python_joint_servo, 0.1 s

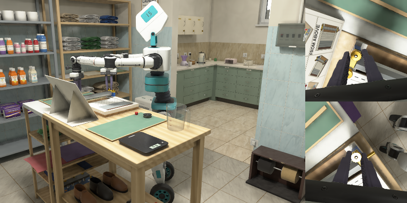R joints 84 7 -82 87 -96 97 165, 436 30 103, 0 1 -100, -100 -7 0, 23. L joints 91 24 -90 48 90 -91 -166, 623 244 103, 0 0 -100, -17 -99 0, 31. Torso joints 409. Base. Camera -91 2108 572, 8 -96 -26, -100 -8 1
right.servo_j([1.473, 0.125, -1.424, 1.512, -1.672, 1.694, 2.875])
right.gripper.move(0.023)
left.servo_j([1.583, 0.414, -1.564, 0.836, 1.568, -1.590, -2.890])
left.gripper.move(0.031)
torso.move(0.409)
base.move(0.000, 0.000, 0.000)

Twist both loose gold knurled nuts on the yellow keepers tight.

right.servo_j([1.473, 0.125, -1.424, 1.510, -1.673, 1.696, 2.876])
right.gripper.move(0.038)
left.servo_j([1.583, 0.415, -1.564, 0.836, 1.568, -1.590, -2.885])
left.gripper.move(0.038)
